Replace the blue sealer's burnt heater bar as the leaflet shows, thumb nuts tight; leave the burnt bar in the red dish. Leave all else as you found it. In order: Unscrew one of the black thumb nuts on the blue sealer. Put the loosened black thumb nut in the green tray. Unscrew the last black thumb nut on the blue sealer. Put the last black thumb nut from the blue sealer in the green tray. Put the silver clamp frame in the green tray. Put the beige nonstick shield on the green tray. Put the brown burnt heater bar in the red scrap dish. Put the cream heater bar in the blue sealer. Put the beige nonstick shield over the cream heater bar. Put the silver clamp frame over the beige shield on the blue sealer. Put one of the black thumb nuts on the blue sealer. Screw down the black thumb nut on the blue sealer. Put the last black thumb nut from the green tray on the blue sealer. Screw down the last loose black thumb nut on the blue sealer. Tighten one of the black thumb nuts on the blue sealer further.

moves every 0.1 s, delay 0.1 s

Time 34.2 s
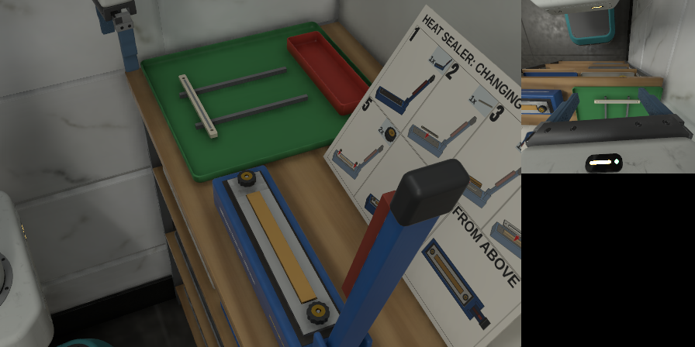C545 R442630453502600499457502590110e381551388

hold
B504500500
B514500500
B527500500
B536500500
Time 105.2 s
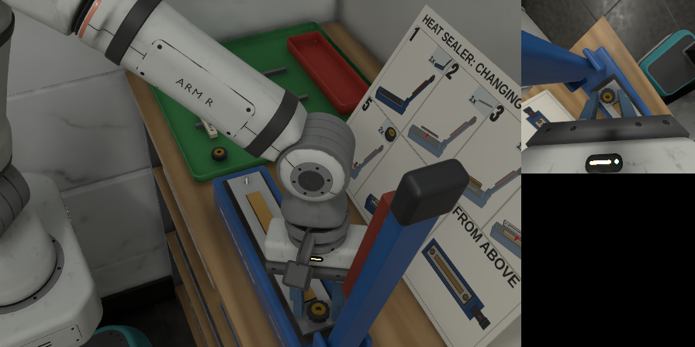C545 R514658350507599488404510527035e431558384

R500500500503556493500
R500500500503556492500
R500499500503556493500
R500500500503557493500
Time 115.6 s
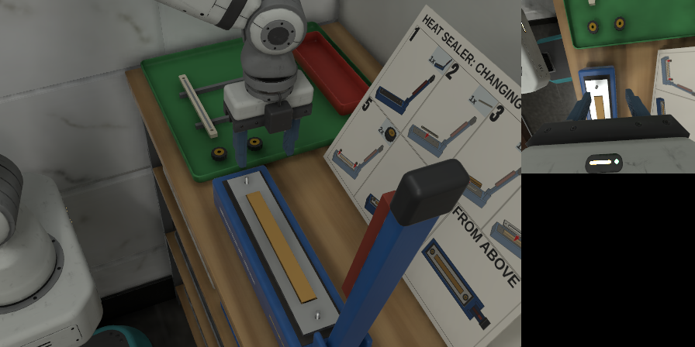C545 R495650410494600503594505534063e416553397

R508502445
R507506453498501498500
R506510462498501498500
R504512478
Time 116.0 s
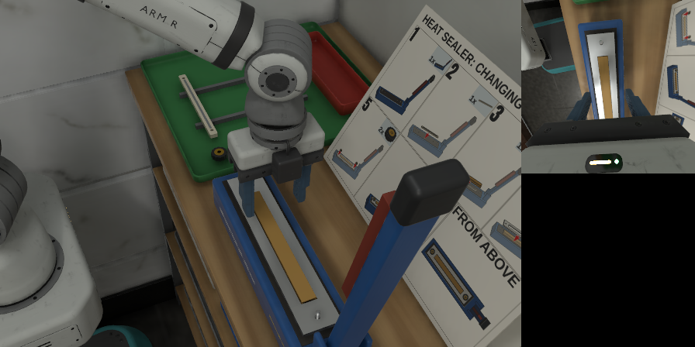C545 R498651388497600500594502533063e417553393

R502512490
R501508498
hold
hold
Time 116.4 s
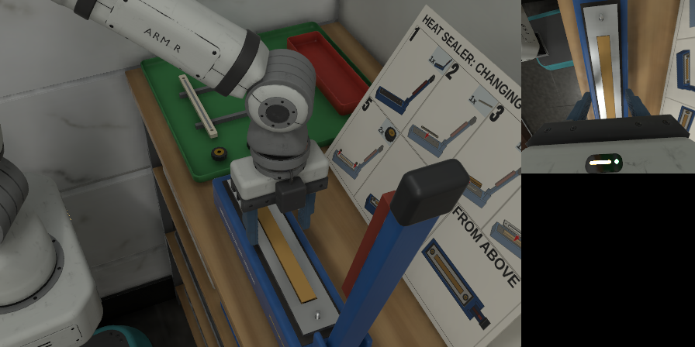C545 R499655382498600499594502533063e420554392

hold
hold
R500504500
R500509500
R501513500
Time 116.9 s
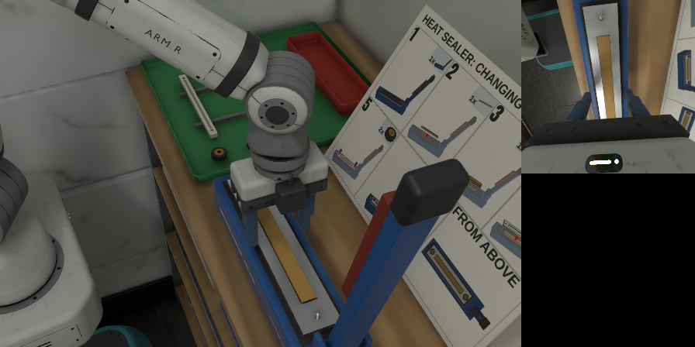C545 R499656382498600499594502533063e420554392

R501514500
R500512500500499499500
R499509500
R499505499
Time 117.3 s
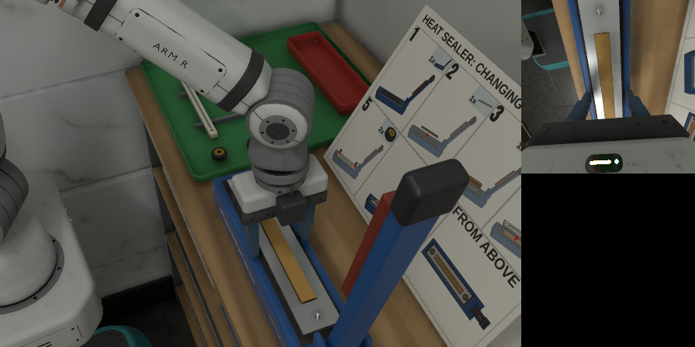C545 R499662382499600499594501533063e423555392

hold
hold
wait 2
R501500500
R501500501
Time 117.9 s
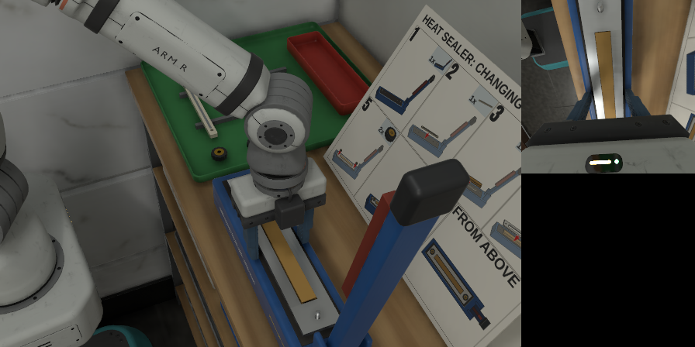C545 R499662382499600499594501534063e423555392

hold
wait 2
R500500500500500500460
R500500500500500500460
R500499500500500500460
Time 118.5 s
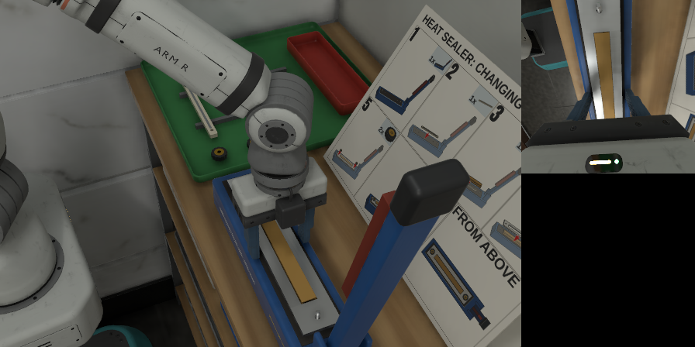C545 R499663382499600499594501534063e423555392

R500499500500500500460
R500500500500500500460
R500500500500500500490
R500499500500500500490
R500496500500500500490
R500492500
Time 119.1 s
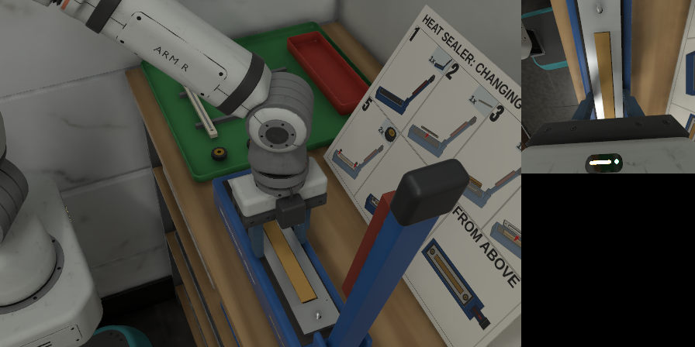C545 R499663382499600499594501534051e423555392

R500488500
R500486500
R500486500
R500488500
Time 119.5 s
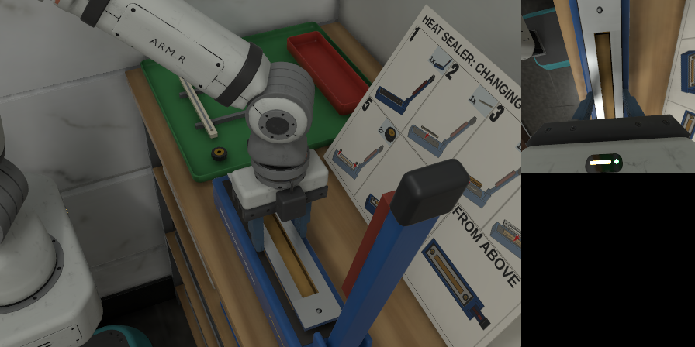C545 R499659382499600499594501533051e421554392

hold
hold
hold
hold
